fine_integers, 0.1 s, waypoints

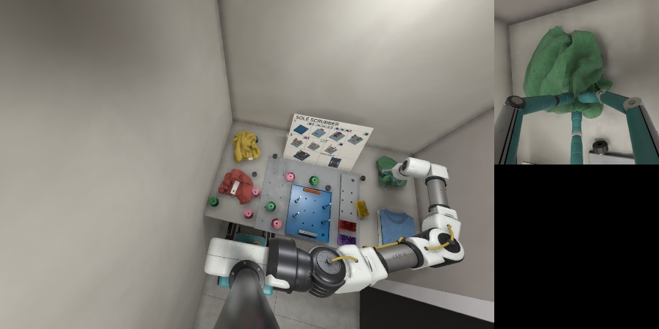R 562 -729 879, 29 -28 -92, -71 58 -40, 6, tips 0 -10 199, 8 5 199, -7 4 199. Base. Camera 42 -3 1921, 40 7 -92, 16 -99 -1
56161,-72920,87901,-12467,26668,-5819,563,0,-963,19904,802,480,19925,-742,448,19898,0,0,0

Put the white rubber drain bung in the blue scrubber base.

56235,-73757,91052,-12498,26665,-5804,365,0,-904,19880,683,443,19856,-619,386,19825,3,7,-1
